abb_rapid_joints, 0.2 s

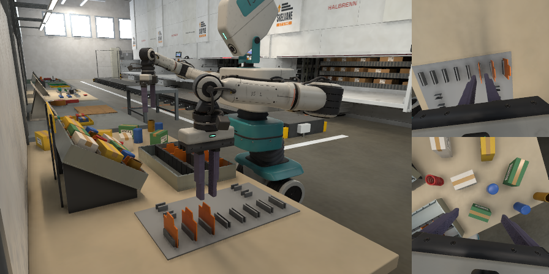R joints 119 68 -99 103 -76 105 -114, 413 -367 1037, 0 0 -100, -50 -87 0, 128. L joints 98 69 -92 84 93 -96 -68, 473 462 945, 0 0 -100, 99 12 0, 24. Torso joints 329. Base. Camera 747 1058 1259, -40 -88 -25, -91 41 1
T_ROB_R: MoveAbsJ [118.5,68.3,-98.7,103.4,-75.5,104.9,-114.0], vmax, fine, tool0;
T_ROB_R: g_MoveTo 128.0;
T_ROB_L: MoveAbsJ [98.3,68.7,-92.0,84.0,92.6,-96.0,-68.0], vmax, fine, tool0;
T_ROB_L: g_MoveTo 24.0;
Set_torso [329.0];
Set_base [0.0,0.0,0.0];

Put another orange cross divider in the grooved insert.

T_ROB_L: MoveAbsJ [96.6,69.1,-92.3,84.6,92.2,-94.1,-67.8], vmax, fine, tool0;
Set_base [-0.1,0.0,0.0];
